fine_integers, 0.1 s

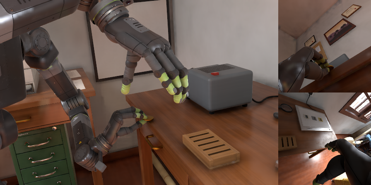R 594 20 221, 0 0 -100, 100 0 0, 96, tips 15 -12 123, 21 106 124, 4 106 125, -13 107 122, -28 104 102. L 400 319 9, 71 71 -1, -1 0 -100, 0, tips 15 -41 124, 21 -54 125, 5 -55 125, -12 -49 122, -28 -51 109. Camera 812 -413 378, -47 83 -31, 88 47 -10
59434,1994,22113,-22204,-22220,53,9600,1493,-1193,12310,2112,10563,12425,394,10616,12531,-1256,10666,12163,-2816,10434,10224,39983,31873,890,-14845,6209,-6095,0,1521,-4094,12378,2108,-5446,12545,455,-5491,12532,-1245,-4947,12183,-2789,-5125,10923

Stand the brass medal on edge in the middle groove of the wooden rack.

59438,1988,22117,-22205,-22221,30,9600,1493,-1193,12310,2112,10562,12425,393,10616,12531,-1256,10666,12164,-2816,10434,10224,40281,31656,1801,-14875,6614,-6061,0,1722,-5954,11565,2010,-4273,12057,477,-4818,12229,-1245,-4940,12183,-2779,-5121,10924
